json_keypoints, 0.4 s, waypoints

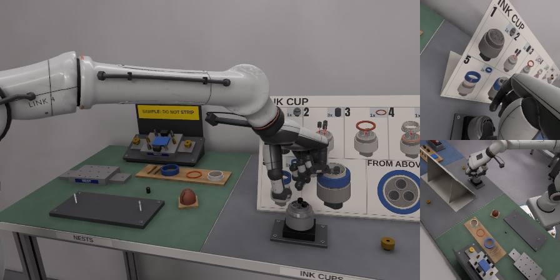R 632 -250 972, -1 -19 -98, 100 -10 0, 13, tips 24 42 155, 25 91 157, 9 62 103, -14 56 89, -31 57 79. Camera -6 -560 1350, 72 62 -33, 64 -77 -6
{"arm": {"points": [634.1, -227.5, 1089.7, 616.0, -248.2, 971.7, 648.7, -251.4, 971.8], "thumb": [24.5, 42.0, 155.0], "index": [24.5, 90.9, 156.7], "middle": [8.7, 61.5, 102.7], "ring": [-13.7, 55.8, 88.6], "little": [-30.8, 56.6, 79.0]}}

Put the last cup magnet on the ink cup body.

{"arm": {"points": [604.8, -104.5, 1097.0, 599.7, -138.3, 980.8, 630.2, -127.1, 980.8], "thumb": [24.6, 42.2, 155.0], "index": [24.6, 91.2, 156.1], "middle": [8.7, 61.5, 105.7], "ring": [-13.9, 57.3, 94.0], "little": [-30.4, 55.4, 84.6]}}
